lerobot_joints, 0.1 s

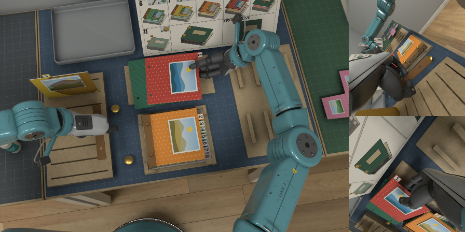R joints 77 44 -58 57 104 -84 99, 621 -264 52, 6 96 -27, -2 -27 -96, 14, tips 15 32 124, 21 61 125, 4 61 126. L joints 112 34 -104 114 94 -41 -13, 457 21 91, 14 0 -99, -2 100 0, 9, tips 18 -30 107, 18 -62 108, 7 -45 64. Torso joints 206. Base. Camera 199 -143 979, 29 -4 -95, -14 -99 0
{"right_j1.pos": 77.0, "right_j2.pos": 43.9, "right_j3.pos": -57.6, "right_j4.pos": 56.9, "right_j5.pos": 103.9, "right_j6.pos": -84.2, "right_j7.pos": 99.5, "right_grip.pos": 15, "right_thumb_x.pos": 15.0, "right_thumb_y.pos": 32.3, "right_thumb_z.pos": 124.0, "right_index_x.pos": 21.4, "right_index_y.pos": 61.4, "right_index_z.pos": 125.3, "right_middle_x.pos": 4.5, "right_middle_y.pos": 61.4, "right_middle_z.pos": 125.5, "left_j1.pos": 112.1, "left_j2.pos": 34.4, "left_j3.pos": -103.7, "left_j4.pos": 114.2, "left_j5.pos": 93.8, "left_j6.pos": -41.5, "left_j7.pos": -13.2, "left_grip.pos": 9, "left_thumb_x.pos": 17.5, "left_thumb_y.pos": -29.9, "left_thumb_z.pos": 107.0, "left_index_x.pos": 17.9, "left_index_y.pos": -62.3, "left_index_z.pos": 108.1, "left_middle_x.pos": 6.5, "left_middle_y.pos": -44.7, "left_middle_z.pos": 64.3, "t1.pos": 205.6, "forward.pos": 0.0, "left.pos": 0.0, "turn_left.pos": 0.0}

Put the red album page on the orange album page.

{"right_j1.pos": 77.0, "right_j2.pos": 43.9, "right_j3.pos": -57.6, "right_j4.pos": 57.0, "right_j5.pos": 103.9, "right_j6.pos": -84.2, "right_j7.pos": 99.5, "right_grip.pos": 9, "right_thumb_x.pos": 15.0, "right_thumb_y.pos": 35.3, "right_thumb_z.pos": 124.0, "right_index_x.pos": 21.4, "right_index_y.pos": 57.9, "right_index_z.pos": 125.2, "right_middle_x.pos": 4.5, "right_middle_y.pos": 57.4, "right_middle_z.pos": 125.5, "left_j1.pos": 112.1, "left_j2.pos": 34.4, "left_j3.pos": -103.7, "left_j4.pos": 114.2, "left_j5.pos": 93.8, "left_j6.pos": -41.5, "left_j7.pos": -13.2, "left_grip.pos": 0, "left_thumb_x.pos": 17.5, "left_thumb_y.pos": -32.9, "left_thumb_z.pos": 105.0, "left_index_x.pos": 18.2, "left_index_y.pos": -57.4, "left_index_z.pos": 105.8, "left_middle_x.pos": 6.5, "left_middle_y.pos": -44.7, "left_middle_z.pos": 64.2, "t1.pos": 205.6, "forward.pos": 0.0, "left.pos": 0.0, "turn_left.pos": 0.0}
